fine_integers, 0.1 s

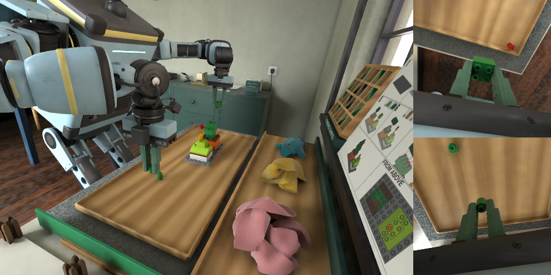R 454 -286 106, 0 0 -100, 100 4 0, 14. L 427 286 153, 0 0 -100, -100 -4 0, 31. Base. Camera 721 -639 373, -32 86 -39, 93 37 7
45438,-28567,10564,-21788,-22627,-20,1436,42698,28599,15308,22631,-21748,45,3062,0,0,0

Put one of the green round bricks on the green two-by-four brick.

45597,-28399,12076,-21785,-22614,-21,36,42701,28595,15311,22631,-21749,45,0,1,-1,0
